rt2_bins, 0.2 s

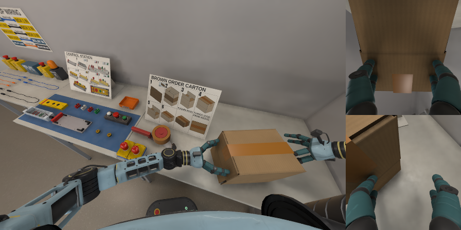R 299 -558 978, 46 41 -79, 66 -75 0, 111, tips 17 -61 132, 19 66 131, -19 66 131, -19 -66 131. L 289 -232 985, -7 -100 0, 100 -7 1, 112, tips 18 67 131, 19 -66 131, -19 -66 131, -19 67 131. Base. Head -6 50. Camera 128 -11 1486, 64 -7 -77, -10 -99 0

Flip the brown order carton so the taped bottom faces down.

0 122 128 136 128 128 128 0 128 127 128 128 128 128 128 128 128 128 128 128 123 128 137 126 101 129 0 128 128 128 128 128 128 128 128 128 128 128 128 128 128 128 128 128
